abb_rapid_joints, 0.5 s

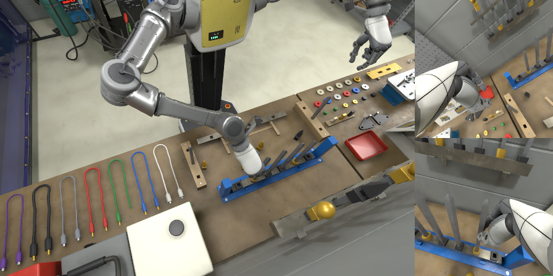R joints 81 58 -97 108 38 -39 112, 712 -110 1005, 4 42 -91, 100 -9 0, 0, tips 17 39 134, 18 61 135, 7 48 68, -11 47 60. L joints 109 99 -97 139 75 -63 68, 539 331 1202, 0 0 -100, -100 0 0, 12, tips 15 -31 134, 17 -70 135, 7 -47 80, -11 -43 72. Torso joints 766. Base. Camera 879 -390 1727, -44 18 -88, 38 92 0
T_ROB_R: MoveAbsJ [81.3,57.8,-97.4,108.5,38.3,-39.4,112.0], vmax, fine, tool0;
T_ROB_R: g_MoveTo 0.0;
T_ROB_R: Set_thumb [16.7,39.0,133.6];
T_ROB_R: Set_index [17.9,60.5,135.3];
T_ROB_R: Set_middle [7.1,48.2,68.1];
T_ROB_R: Set_ring [-10.8,46.9,60.1];
T_ROB_L: MoveAbsJ [108.7,98.8,-97.5,138.6,74.9,-63.0,68.3], vmax, fine, tool0;
T_ROB_L: g_MoveTo 11.6;
T_ROB_L: Set_thumb [15.4,-30.9,133.8];
T_ROB_L: Set_index [16.7,-70.2,135.2];
T_ROB_L: Set_middle [6.6,-47.2,79.7];
T_ROB_L: Set_ring [-10.6,-43.3,71.5];
Set_torso [766.0];
Set_base [0.0,0.0,0.0];

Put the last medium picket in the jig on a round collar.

T_ROB_R: MoveAbsJ [80.3,57.4,-97.8,107.9,36.6,-38.8,112.9], vmax, fine, tool0;
T_ROB_R: Set_thumb [20.4,69.4,119.2];
T_ROB_R: Set_index [24.1,29.8,118.7];
T_ROB_R: Set_middle [7.1,48.2,67.9];
T_ROB_R: Set_ring [-10.8,47.0,60.2];
T_ROB_L: MoveAbsJ [109.0,98.8,-97.3,138.5,75.4,-63.2,68.1], vmax, fine, tool0;
T_ROB_L: g_MoveTo 11.0;
T_ROB_L: Set_thumb [14.7,-31.1,133.8];
T_ROB_L: Set_index [16.5,-69.8,135.1];
T_ROB_L: Set_middle [6.5,-47.4,79.9];
T_ROB_L: Set_ring [-10.6,-43.0,70.8];
Set_torso [763.5];
Set_base [0.0,-0.1,0.0];
